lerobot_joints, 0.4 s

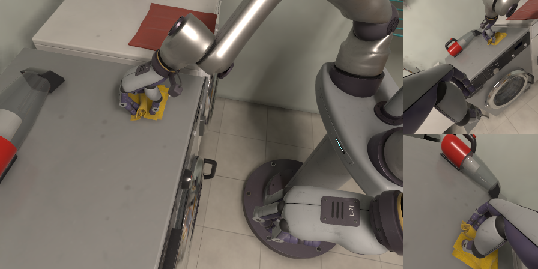R joints -26 59 76 -67 40 81, 691 -2 19, -1 0 -100, 98 -18 -1, 28, tips 17 31 136, 25 78 137, 6 74 137, -11 29 82. L joints 8 2 112 2 32 -37, 434 349 147, 0 0 -100, -93 37 0, 40, tips 17 -23 137, 25 -80 138, 6 -80 138, -11 -31 88. Camera 607 453 574, -9 -55 -83, -100 8 5
{"right_j1.pos": -25.7, "right_j2.pos": 59.2, "right_j3.pos": 75.7, "right_j4.pos": -66.7, "right_j5.pos": 40.2, "right_j6.pos": 80.8, "right_grip.pos": 27, "right_thumb_x.pos": 17.0, "right_thumb_y.pos": 30.8, "right_thumb_z.pos": 136.1, "right_index_x.pos": 24.9, "right_index_y.pos": 77.8, "right_index_z.pos": 137.3, "right_middle_x.pos": 5.5, "right_middle_y.pos": 73.6, "right_middle_z.pos": 137.4, "right_ring_x.pos": -10.9, "right_ring_y.pos": 29.4, "right_ring_z.pos": 82.1, "left_j1.pos": 7.7, "left_j2.pos": 2.2, "left_j3.pos": 111.7, "left_j4.pos": 1.9, "left_j5.pos": 31.8, "left_j6.pos": -37.1, "left_grip.pos": 38, "left_thumb_x.pos": 16.6, "left_thumb_y.pos": -23.0, "left_thumb_z.pos": 136.9, "left_index_x.pos": 25.1, "left_index_y.pos": -79.8, "left_index_z.pos": 137.9, "left_middle_x.pos": 5.5, "left_middle_y.pos": -80.1, "left_middle_z.pos": 137.6, "left_ring_x.pos": -10.9, "left_ring_y.pos": -30.5, "left_ring_z.pos": 87.8}

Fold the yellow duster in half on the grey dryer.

{"right_j1.pos": -27.3, "right_j2.pos": 57.4, "right_j3.pos": 72.2, "right_j4.pos": -60.9, "right_j5.pos": 43.6, "right_j6.pos": 74.6, "right_grip.pos": 41, "right_thumb_x.pos": 16.9, "right_thumb_y.pos": 19.6, "right_thumb_z.pos": 136.4, "right_index_x.pos": 24.9, "right_index_y.pos": 82.8, "right_index_z.pos": 137.3, "right_middle_x.pos": 5.5, "right_middle_y.pos": 83.0, "right_middle_z.pos": 137.8, "right_ring_x.pos": -10.9, "right_ring_y.pos": 30.7, "right_ring_z.pos": 87.9, "left_j1.pos": 7.7, "left_j2.pos": 2.2, "left_j3.pos": 111.7, "left_j4.pos": 1.9, "left_j5.pos": 31.8, "left_j6.pos": -37.1, "left_grip.pos": 38, "left_thumb_x.pos": 16.6, "left_thumb_y.pos": -22.4, "left_thumb_z.pos": 136.3, "left_index_x.pos": 25.0, "left_index_y.pos": -79.8, "left_index_z.pos": 138.0, "left_middle_x.pos": 5.5, "left_middle_y.pos": -80.0, "left_middle_z.pos": 137.4, "left_ring_x.pos": -10.9, "left_ring_y.pos": -30.5, "left_ring_z.pos": 87.9}
